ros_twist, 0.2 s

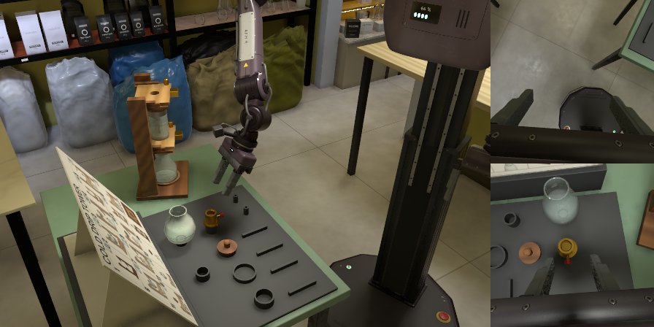R 427 -385 136, 47 -19 -86, -38 -93 0, 50. L 255 198 255, 34 -1 -94, 0 -100 1, 110. Base. Camera 1144 289 866, -64 -53 -56, -63 77 0

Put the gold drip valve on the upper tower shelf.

right_twist: {linear: {x: 0.063, y: 0.024, z: -0.101}, angular: {x: 0.02, y: 0.02, z: 0.09}}
right_gripper: {position: 0.050}
left_twist: {linear: {x: 0.000, y: 0.000, z: 0.000}, angular: {x: 0.00, y: 0.00, z: 0.00}}
left_gripper: {position: 0.110}
cmd_vel: {linear: {x: 0.000, y: 0.000}, angular: {z: 0.00}}
